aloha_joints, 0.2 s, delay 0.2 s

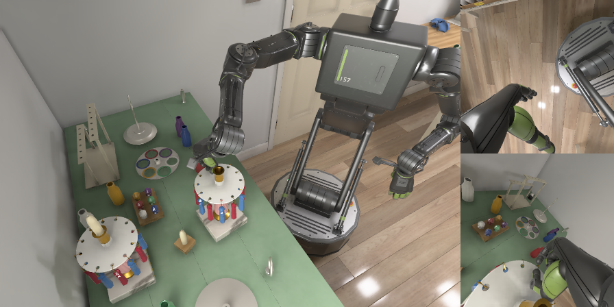R joints 97 26 -111 53 81 -108 134, 573 -340 969, -4 1 -100, -37 -93 0, 4, tips 17 33 107, 18 58 108, 6 45 62, -10 43 56, -22 42 51. L joints -32 31 -14 126 16 -103 33, 85 268 698, -78 7 -62, -62 -20 76, 96, tips 15 12 123, 21 -106 124, 4 -106 125, -13 -107 122, -28 -104 102. Torso joints 426. Base. Camera 1033 -8 1630, -61 -32 -73, -46 89 -1
[-0.564, 0.549, -0.236, 2.204, 0.274, -1.798, 0.583, 1.00, 0.015, 0.012, 0.123, 0.021, -0.106, 0.124, 0.004, -0.106, 0.125, -0.013, -0.107, 0.122, -0.028, -0.104, 0.102, 1.689, 0.456, -1.930, 0.925, 1.415, -1.883, 2.332, 0.04, 0.017, 0.033, 0.107, 0.018, 0.058, 0.108, 0.006, 0.045, 0.062, -0.010, 0.043, 0.056, -0.022, 0.042, 0.051, 0.426, 0.000, 0.000, 0.000]

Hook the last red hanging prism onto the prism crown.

[-0.564, 0.549, -0.236, 2.204, 0.274, -1.798, 0.583, 1.00, 0.015, 0.012, 0.123, 0.021, -0.106, 0.124, 0.004, -0.106, 0.125, -0.013, -0.107, 0.122, -0.028, -0.104, 0.102, 1.682, 0.453, -1.930, 0.921, 1.413, -1.879, 2.334, 0.00, 0.016, 0.037, 0.105, 0.019, 0.053, 0.105, 0.006, 0.044, 0.063, -0.011, 0.044, 0.055, -0.022, 0.042, 0.051, 0.426, 0.000, 0.000, 0.000]
